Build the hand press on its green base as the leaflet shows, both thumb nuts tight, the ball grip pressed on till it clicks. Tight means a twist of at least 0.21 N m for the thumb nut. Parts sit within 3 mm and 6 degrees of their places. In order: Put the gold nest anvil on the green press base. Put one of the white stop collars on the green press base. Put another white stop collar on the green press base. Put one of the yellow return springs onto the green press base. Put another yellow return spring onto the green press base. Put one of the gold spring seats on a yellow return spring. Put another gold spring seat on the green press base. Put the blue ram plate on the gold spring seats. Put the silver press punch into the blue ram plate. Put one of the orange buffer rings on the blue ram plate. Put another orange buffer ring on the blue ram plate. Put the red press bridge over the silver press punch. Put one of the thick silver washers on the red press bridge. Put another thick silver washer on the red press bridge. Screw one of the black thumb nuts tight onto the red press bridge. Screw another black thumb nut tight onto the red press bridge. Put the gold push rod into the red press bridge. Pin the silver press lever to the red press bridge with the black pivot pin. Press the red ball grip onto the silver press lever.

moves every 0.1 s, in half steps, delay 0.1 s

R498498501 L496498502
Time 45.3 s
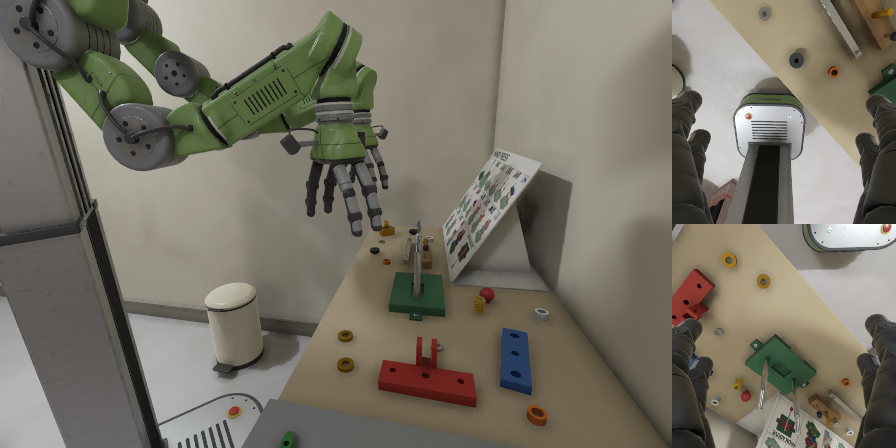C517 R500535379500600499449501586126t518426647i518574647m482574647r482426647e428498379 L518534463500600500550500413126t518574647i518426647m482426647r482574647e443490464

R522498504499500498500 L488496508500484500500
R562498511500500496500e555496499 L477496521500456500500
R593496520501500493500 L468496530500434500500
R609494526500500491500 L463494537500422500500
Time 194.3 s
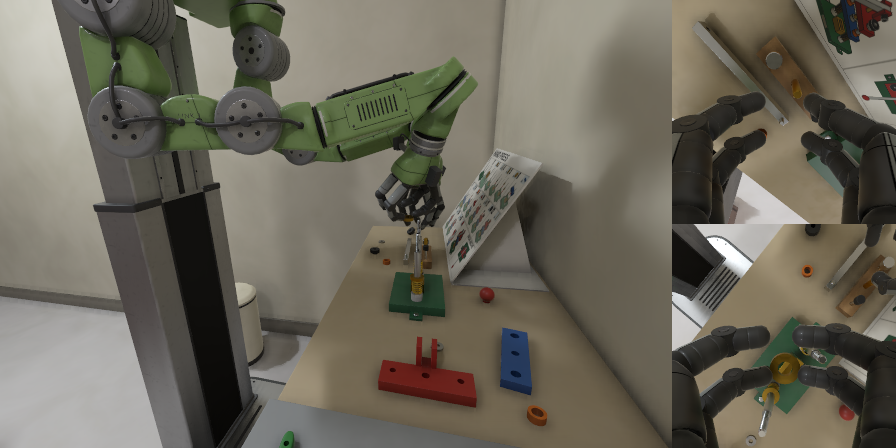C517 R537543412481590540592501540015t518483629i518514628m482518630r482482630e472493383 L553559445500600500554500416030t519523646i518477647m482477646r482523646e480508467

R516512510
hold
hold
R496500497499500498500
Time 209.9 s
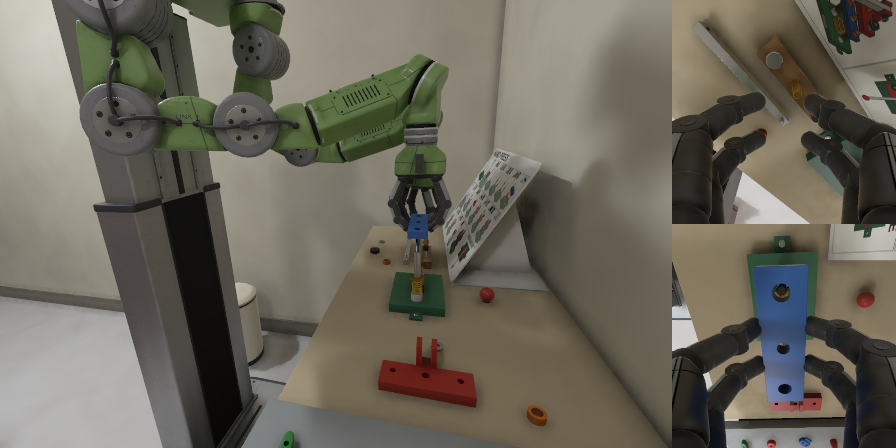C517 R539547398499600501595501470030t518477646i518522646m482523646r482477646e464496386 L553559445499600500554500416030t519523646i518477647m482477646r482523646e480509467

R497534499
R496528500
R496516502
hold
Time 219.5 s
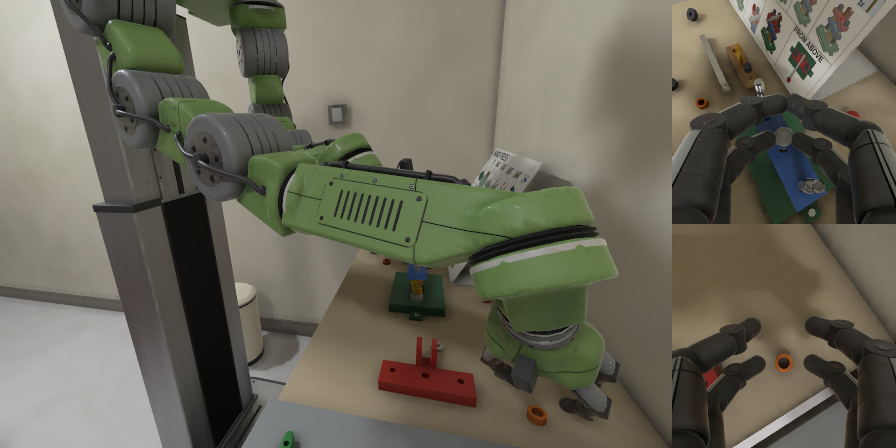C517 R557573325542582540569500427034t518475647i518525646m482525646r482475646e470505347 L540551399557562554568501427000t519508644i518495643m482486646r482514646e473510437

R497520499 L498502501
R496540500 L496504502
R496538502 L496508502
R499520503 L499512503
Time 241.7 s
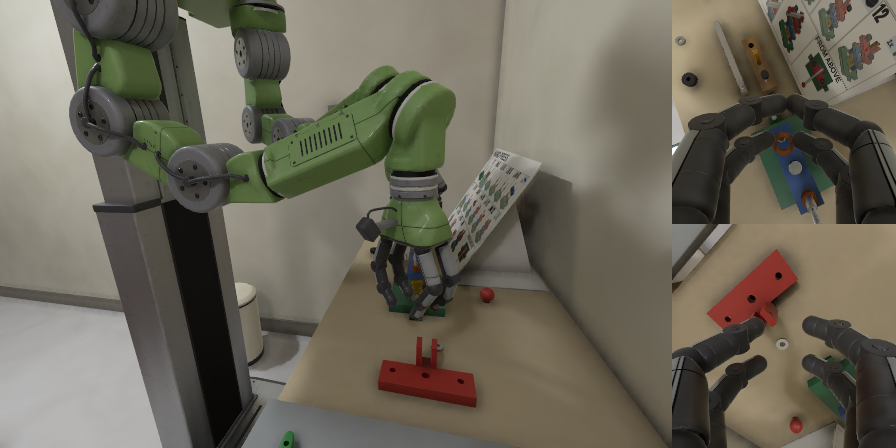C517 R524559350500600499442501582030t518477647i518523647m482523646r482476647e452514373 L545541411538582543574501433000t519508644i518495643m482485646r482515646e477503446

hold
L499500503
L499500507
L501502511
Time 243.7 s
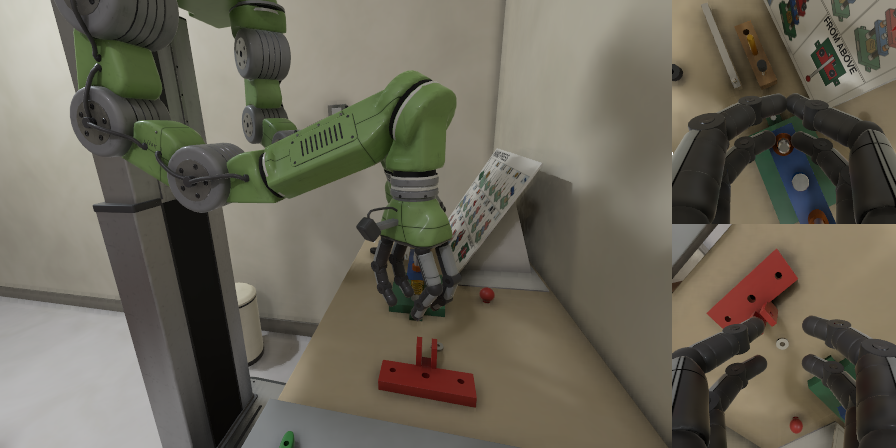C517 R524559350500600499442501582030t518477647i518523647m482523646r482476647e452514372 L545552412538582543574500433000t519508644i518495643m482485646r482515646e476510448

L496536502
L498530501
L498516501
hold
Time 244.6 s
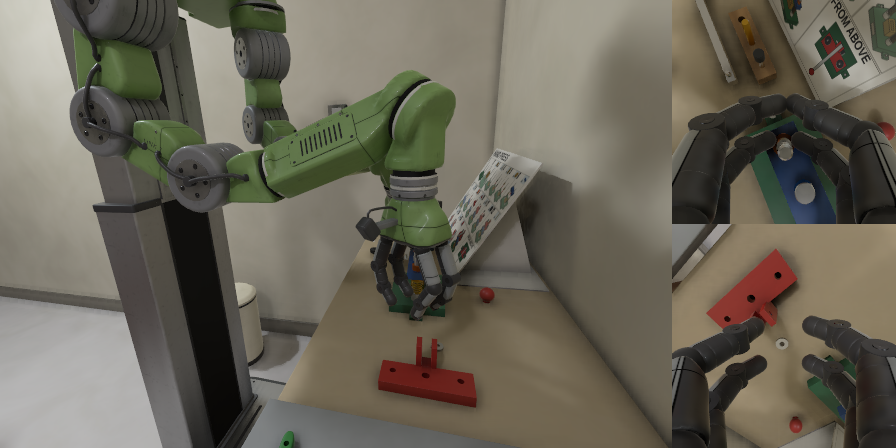C517 R524559350500600499442501582030t518477647i518523647m482523646r482476647e452514372 L545560412538582542574500433000t519509644i518494643m482486646r482515646e476513448

Lt500512502i500485503m500491501r500509501
Li500491501m500491501r500509501
Lt500502500m500492501r500507501
Lr500502501
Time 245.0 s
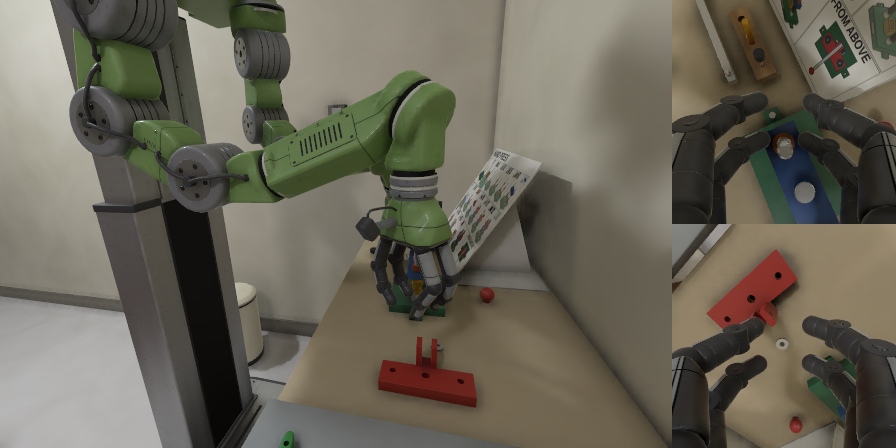C517 R524559350500600499442501582030t518477647i518523647m482523646r482476647e452514372 L545560412538582542574500433028t519523647i518478647m482480646r482522646e476513448

Lm500494502r500499500
hold
L499494503
L499472503m500495502
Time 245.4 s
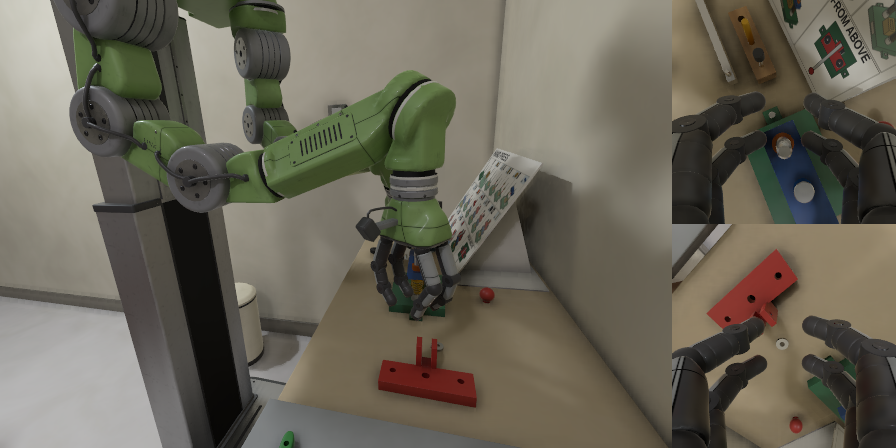C517 R524559350500600499442501582030t518477647i518523647m482523646r482476647e452514372 L545559412538582542574500433030t519523647i518477646m482477646r482524647e476513448

L499446503m500500501
L498420501m500503499
L499406503m500504499
L499406503
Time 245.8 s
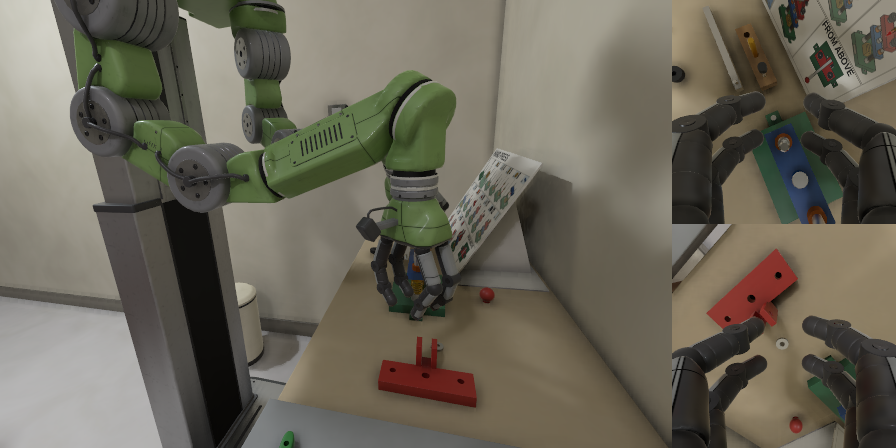C517 R524559350500600499442501582030t518477647i518523647m482523646r482476647e452514373 L545547412538582542574500433030t519523647i518477646m482475647r482523647e476509448

L499424503
L498454501
hold
hold
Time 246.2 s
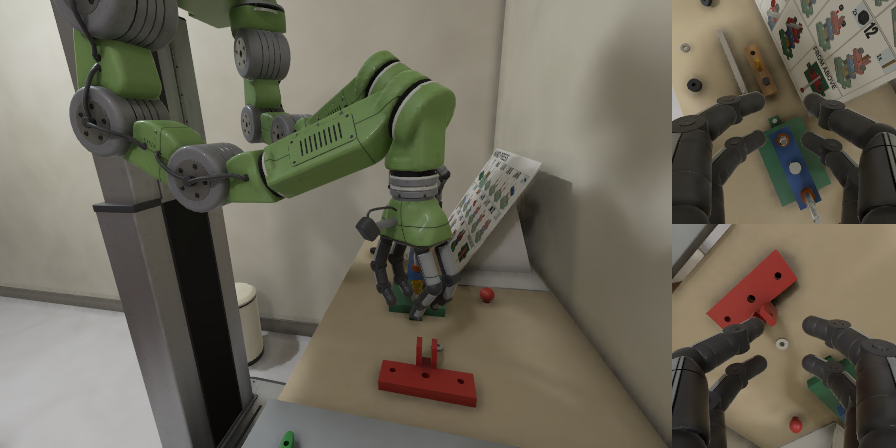C517 R524559350500600499442501582030t518477647i518523647m482523646r482476647e452514372 L545535412538582542574500433030t519523647i518477646m482477647r482523647e477501447

hold
L499498503 B498496500
B491486500
B484475501
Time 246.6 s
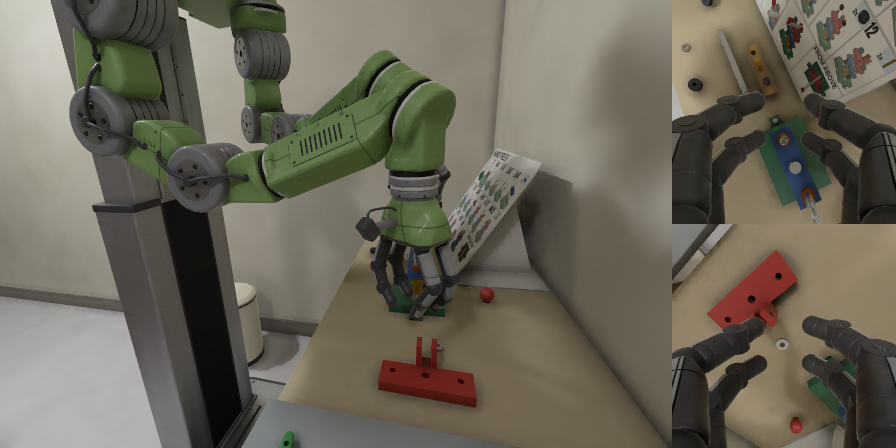C517 R523559350500600499442501582030t518477647i518523647m482523646r482476647e451514372 L545535412538582542574500433030t519523647i518477646m482477647r482523647e477501446

B480469501
B483473500
B490484499
hold
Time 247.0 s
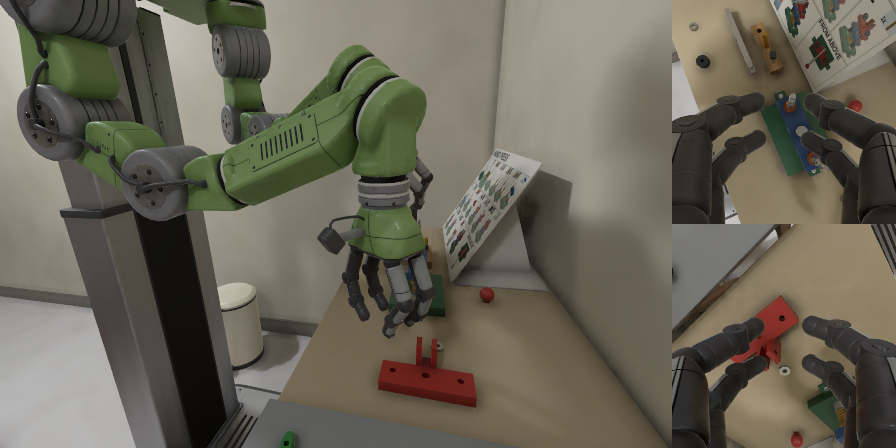C517 R511559340501600500442501582030t518477647i518523647m482523646r482476647e441514364 L533534402539582543574500433030t519523647i518477646m482477647r482523647e467501439

hold
hold
hold
hold
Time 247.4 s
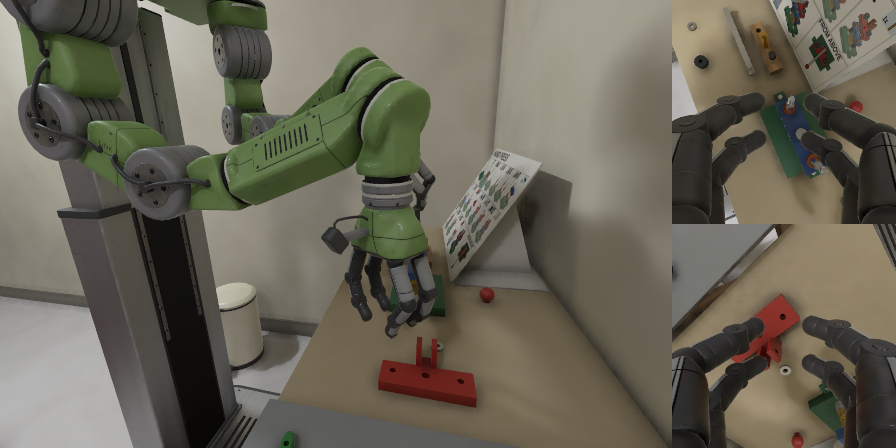C517 R514560342500600499442501582030t518477647i518523647m482523646r482476647e441514363 L536535404537583542574500433030t519523647i518477646m482477647r482523647e466501438

hold
hold
hold
L504502504
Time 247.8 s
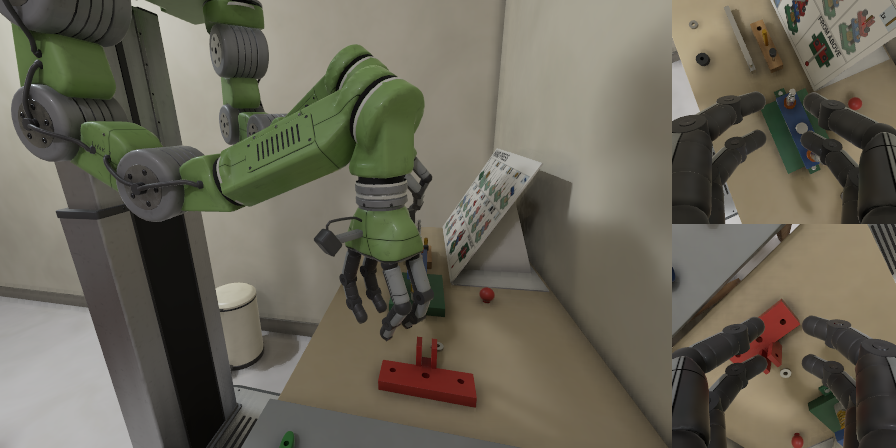C517 R512559341501600499442501582030t518477647i518523647m482523646r482476647e440514363 L534534403538582543574500433030t519523647i518477646m482477647r482523647e466501437

hold
R504500503500494500500t500495500i500505500m500505500r500495500 L501502520498498501500t500505500i500495500m500496500r500504500
R513506498500480500500t500489500i500511500m500510500r500490500 L501506555494496505500t500508500i500492500m500493500r500507500
R524510495500464500500t500484500i500516500m500515500r500485500 L506514591489494510500i500493500
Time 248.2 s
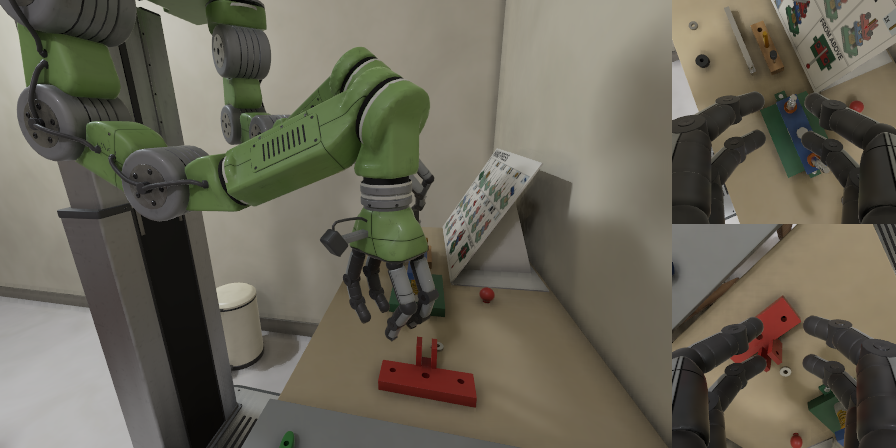C517 R513560341500600499440501580034t518475647i518525647m482525646r482474647e441514363 L535535405537583542575500434035t519525647i518475647m482475647r482525647e466501438

R535514494500454500500t500483500i500518500m500518500r500483500 L510524614486492512500
R539516494499448498500t500483500i500519500m500519500r500481500 L515530623486490512500
R542520495499446498500t500483500i500519500m500519500r500481500 L515532623486488512500
R538526495499450498500t500482500i500519500m500518500r500481500 L519530618486488512500
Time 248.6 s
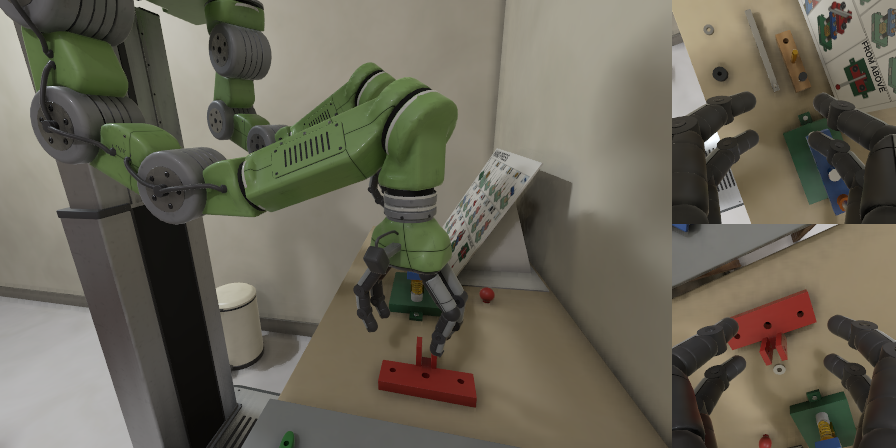C517 R520563339500600500417500556077t518453647i518546647m482546647r482454647e447515361 L537540428528589535578500438045t519531647i518469647m482470647r482530647e462506451

R527542495497458499500t500484500i500518500m500518500r500482500 L535528614484490513500
R514550497499470498500t500481500i500518500m500518500r500482500 L542526615486490512500
R504544500499484498500t500490500i500513499m500514499r500487499 L534524617485490510500
R498528501t500493499 L519524622485490510500
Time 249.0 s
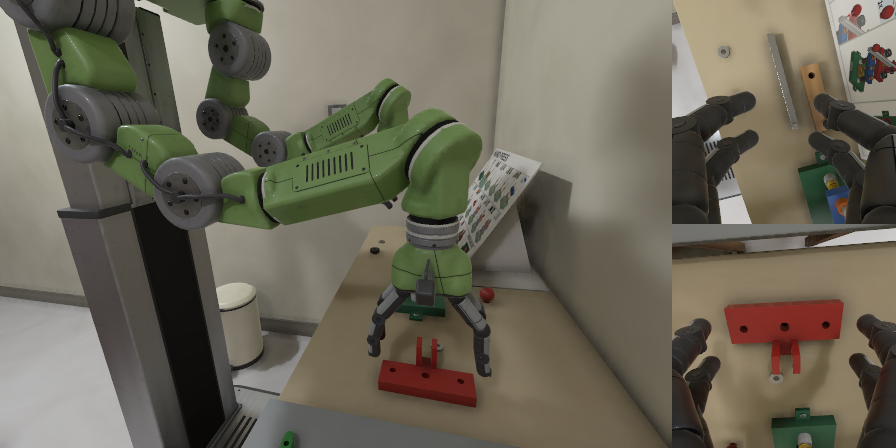C517 R526573338500600500405500531126t518428647i518572647m482572647r482428647e453517360 L545548455516596524583500445046t519531647i518469647m482470647r482530647e463510460

R496512502t500497499m500502500 L505524625486490507500
Ri500501500r500499500 L493530624486492507500
Rt500499500 L482538616486492507500
R498498501500500500500 L477558597487492509500
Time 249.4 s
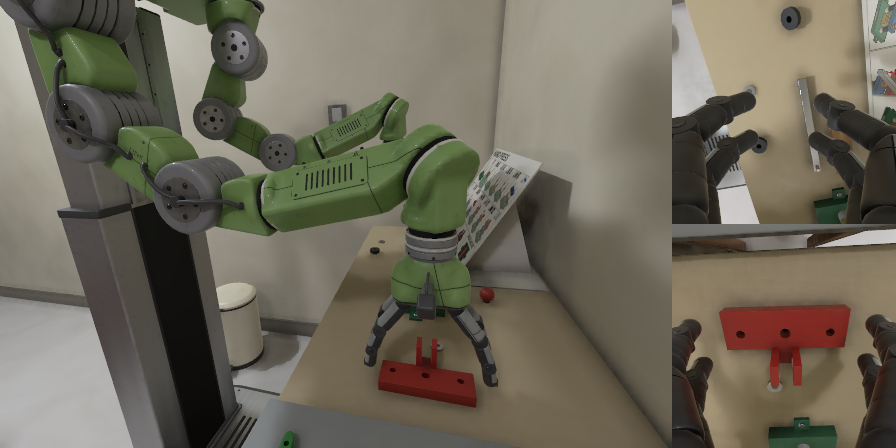C517 R526575338501600499405501531126t518425646i518574646m482574646r482426646e452518360 L545553477510598515586499449046t519531647i518469647m482470647r482530647e464511465

L479586560490492507500
L485600528493494504500
L491592509496496502500
L494564501498498501500
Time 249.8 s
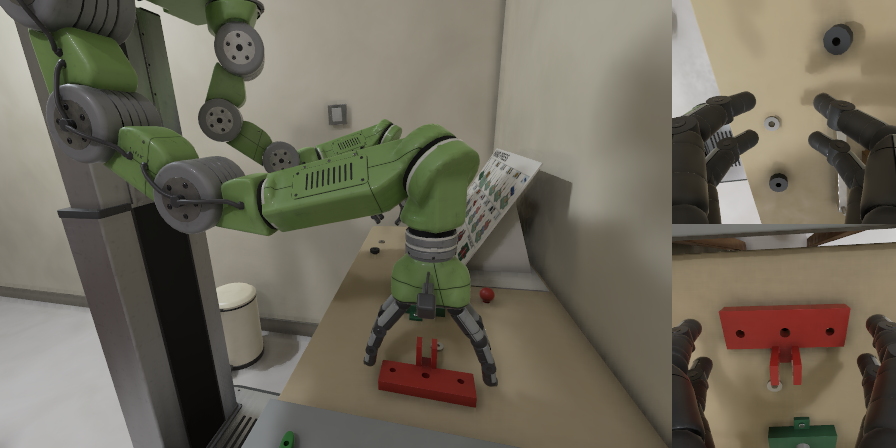C517 R526575339500600499405501531126t518426646i518574647m482574647r482426647e452518360 L541571488504600508589500454046t519531647i518469647m482470647r482530647e463516468

L495530498
hold
hold
hold
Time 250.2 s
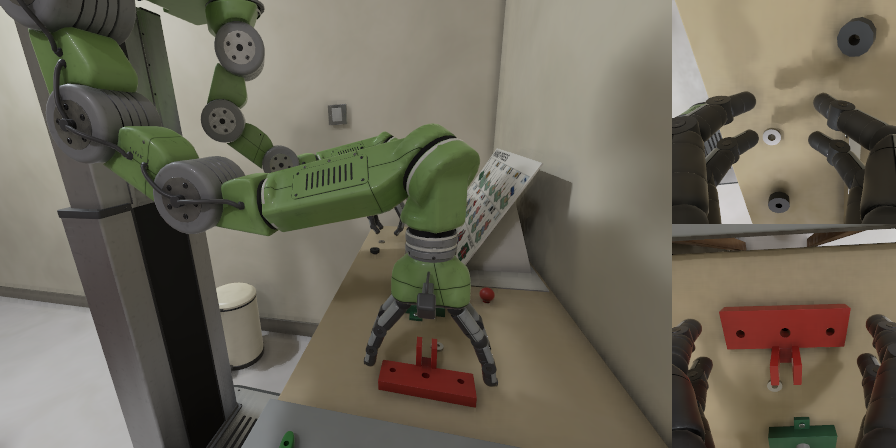C517 R526575339500600499405501531126t518426646i518574647m482574647r482426647e452518360 L541577488503600507589500454046t519531647i518469647m482470647r482530647e462519468

hold
L499500498
R497498499 L498498496
L498498496
hold
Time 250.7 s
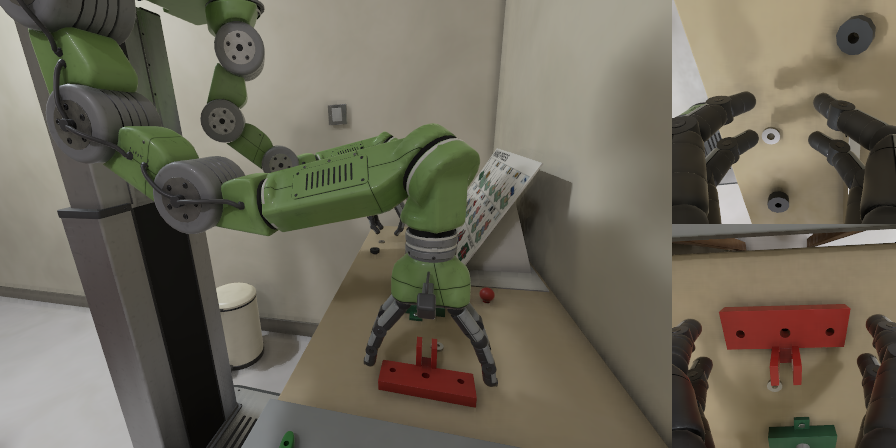C517 R526575338500600499405501531126t518426646i518574647m482574647r482426647e452518360 L541577488504600507589500454046t519531647i518469647m482470647r482530647e462519468

R497500499
hold
R497508499
R495528498
R494540496
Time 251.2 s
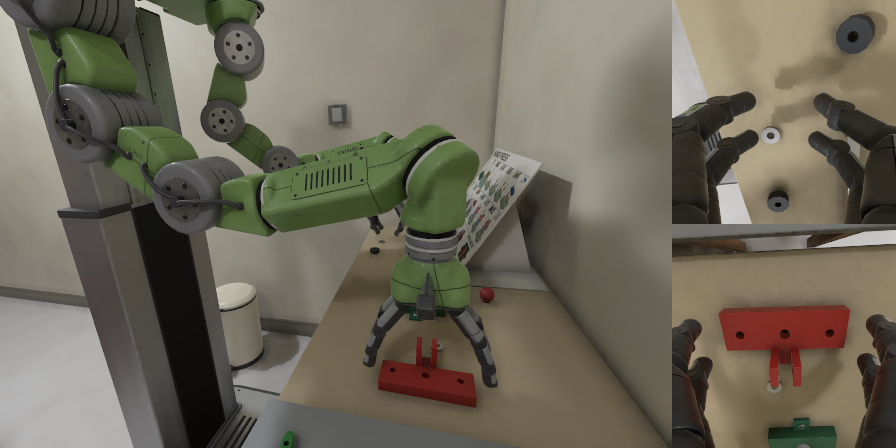C517 R526575338500600499405501531126t518426646i518574647m482574647r482426647e452518360 L541577488504600507589500454046t519531647i518469647m482470647r482530647e462519468

R496534496
R499520498t500506500i500495500m500495500r500505500
R497510499
R498504501t500505500i500495500m500496500r500505500
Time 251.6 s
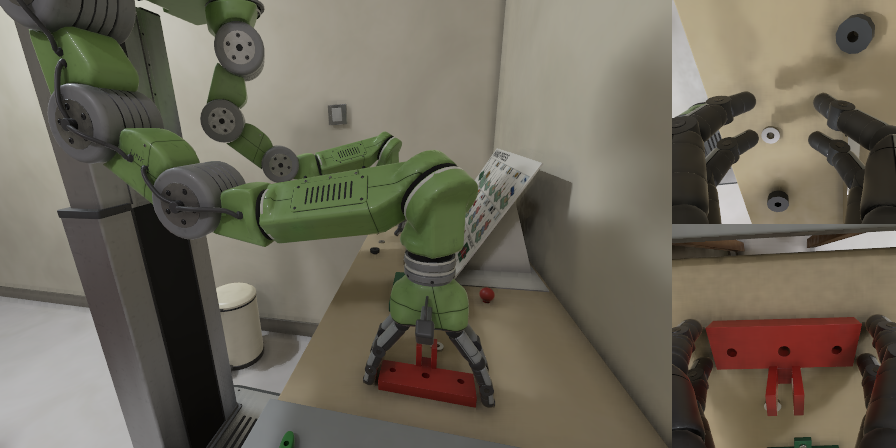C517 R525582338500600499405500531126t518427647i518573647m482572647r482427647e452520360 L541577488504600507589500454046t519531647i518469647m482470647r482530647e462519468

Rt500501500i500496500m500496500r500502500
R498500501t500502501i500495501m500495501r500505501
Rt500513503i500479504m500479504r500521504
Rt500525504i500463504m500463504r500538504
Rt500530503i500456502m500456502r500545502
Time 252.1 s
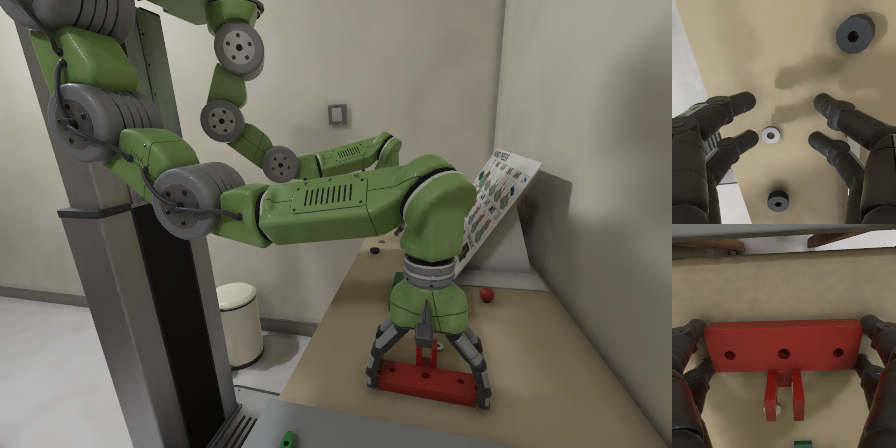C517 R525583338500600499405501531120t518431647i518568647m482568647r482432647e451520360 L541577488504600507589500454046t519531647i518469647m482470647r482530647e462519468

hold
R498490501t500528503
R498468501
R500438500
R497410499500504500500
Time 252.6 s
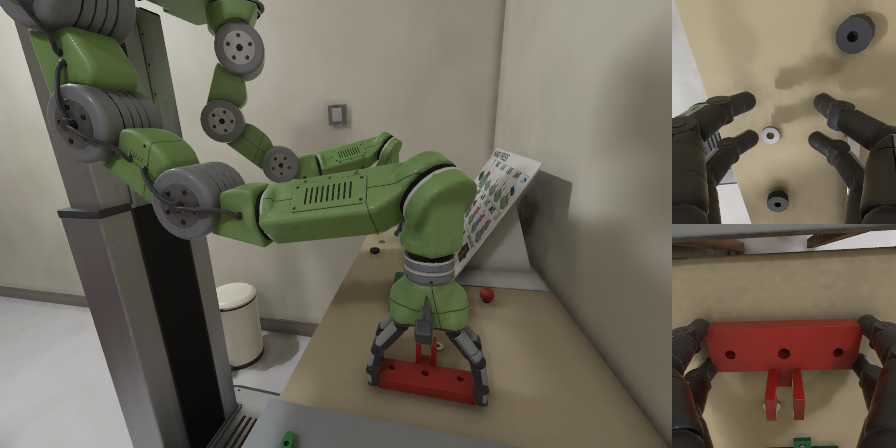C517 R525580338500600499405501531118t518433647i518567647m482567647r482433647e451520360 L541577488504600507589500454046t519531647i518469647m482470647r482530647e462519468

R499390498500508500500
R499382498500510500500
R502378504500514500500
R504380516501522502500
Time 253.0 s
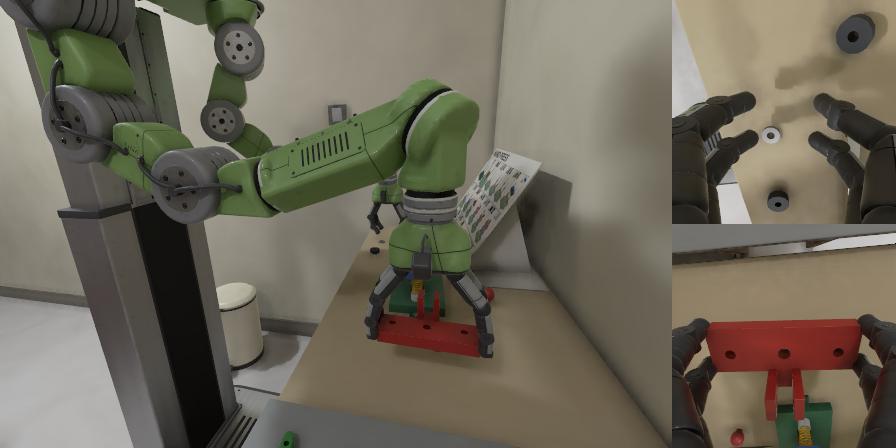C517 R525560338501600499406502535118t518433647i518567647m482567647r482433647e452513360 L541577488504600507589500454046t519531647i518469647m482470647r482530647e462519468

R510392538501536502500
R513422570501554502500
R517454597501568502500
R519478609501576502500
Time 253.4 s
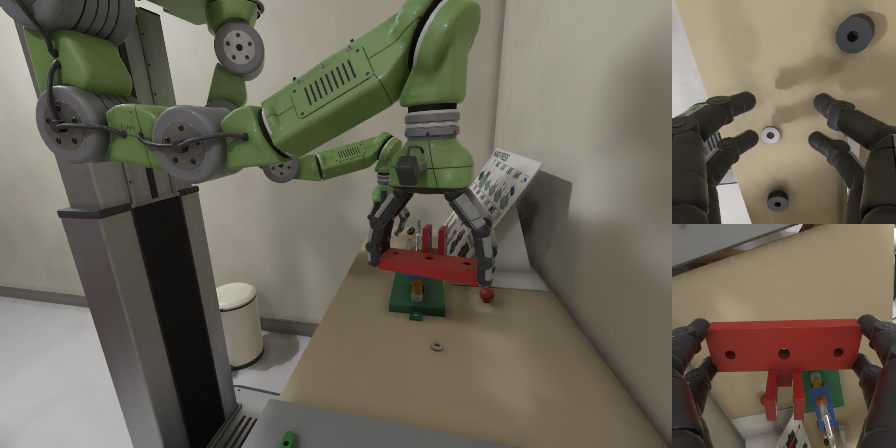C517 R527540345501600499418501557118t518433647i518567647m482567647r482433647e455500362 L541577488504600507589500454046t519531647i518469647m482470647r482530647e462519468

R524490614502578499500e511456539 Le502502499
R524498615502578499500
R525502617502578499500
R523502616502578499500
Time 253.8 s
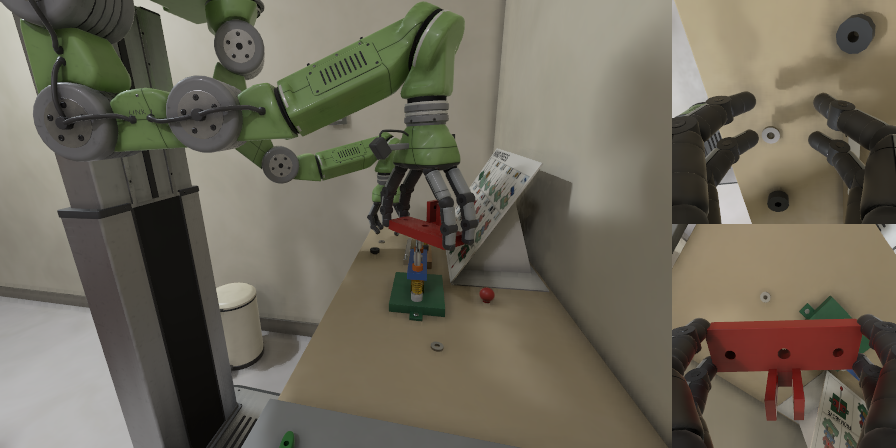C517 R532537368500600498460501592118t518433647i518567647m482567647r482433647e457492370 L541577488504600507589500454046t519531647i518469647m482470647r482530647e462519468

R522498614502576499500
R521500608502572499500e528484542
R515508589502558499500e519498524 Le500496500
R509522549501534497500e513508521
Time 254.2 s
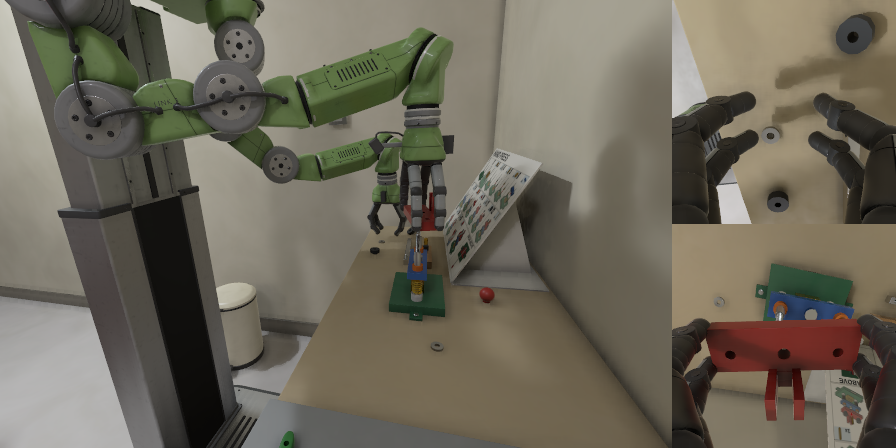C517 R537539392499600499513501599118t518433647i518567647m482567647r482433647e462487379 L541577488504600507589500454046t519531647i518469647m482470647r482530647e462520468

R502526517501514497500
hold
R498500496502500499500
hold
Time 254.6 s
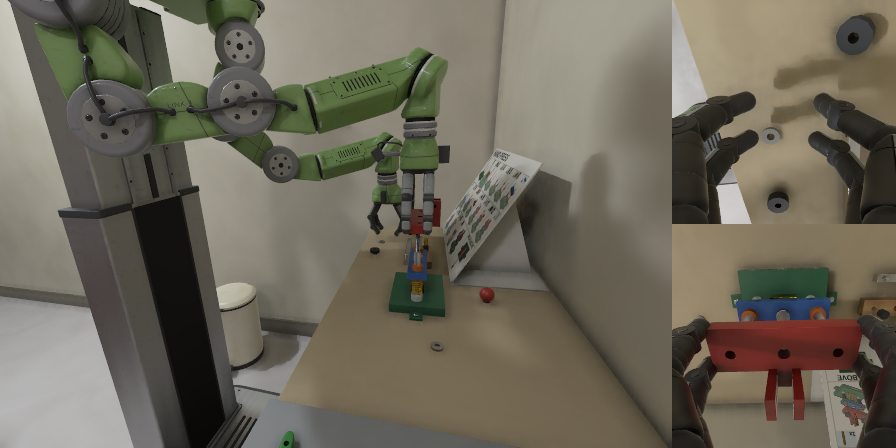C517 R539543399499600499529501596118t518433647i518567647m482567647r482433647e464488382 L541577488504600507589500454046t519531647i518469647m482470647r482530647e462519468

hold
R496498500
R494500501
R492502502
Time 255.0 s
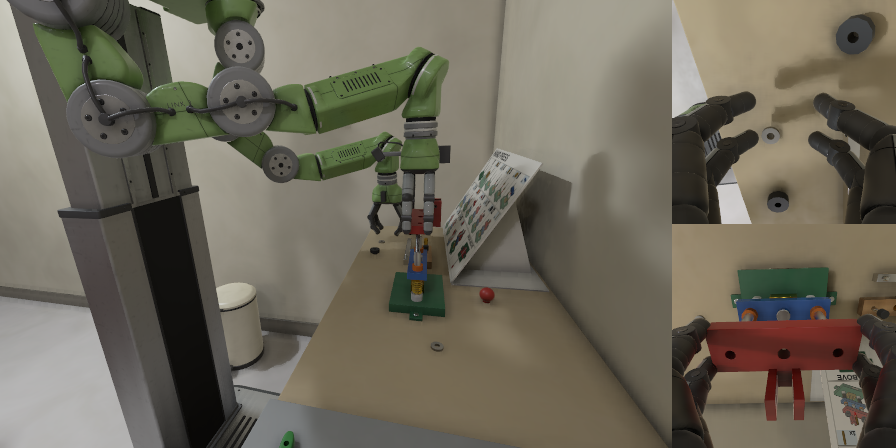C517 R539543399499600499529501596118t518433647i518567647m482567647r482433647e464488382 L541577488504600507589500454046t519531647i518469647m482470647r482530647e462519468

R493504499
R495506498
R496508497
hold
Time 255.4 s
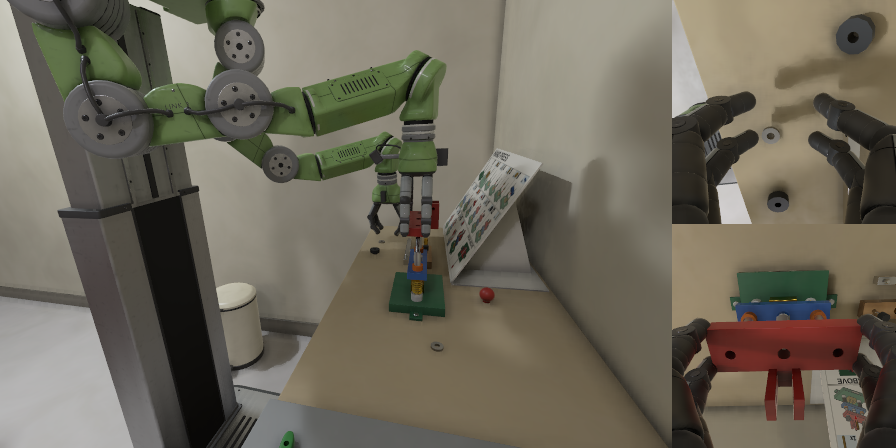C517 R538544399499600500529501596118t518433647i518567647m482567647r482433647e463489382 L541577488504600507589500454046t519531647i518469647m482470647r482530647e462519468

hold
hold
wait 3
R495496498
hold
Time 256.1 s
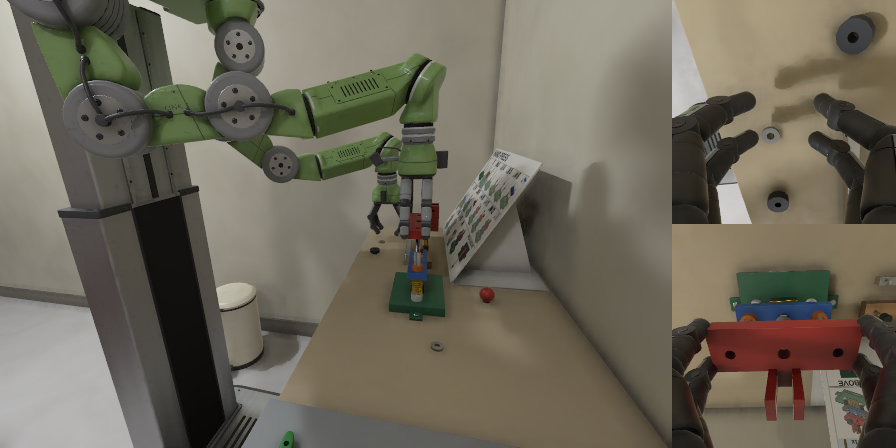C517 R538545399499600500529501596118t518433647i518567647m482567647r482433647e463490382 L541577488504600507589500454046t519531647i518469647m482470647r482530647e462519468

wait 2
Lt500502501i500498501m500498501r500502501
Lt500512503i500488503m500487503r500513503
Lt500527503i500472503m500472503r500528503
Lt500533500i500465500m500464499r500537499
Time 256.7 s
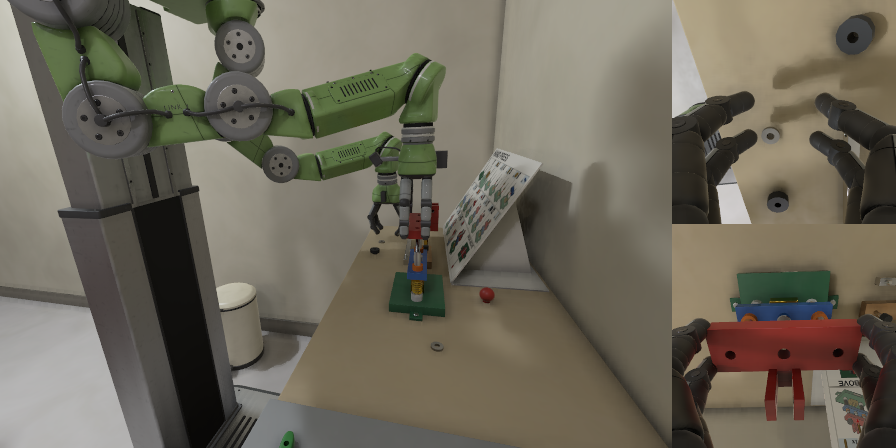C517 R538545399499600500529501596118t518433647i518567647m482567647r482433647e463490382 L541577488504600507589500454053t519534648i518466648m482466648r482534648e462519468

Lt500527498i500469497m500469497r500531497
Lt500517497m500481496
Lt500511497
Lt500506498
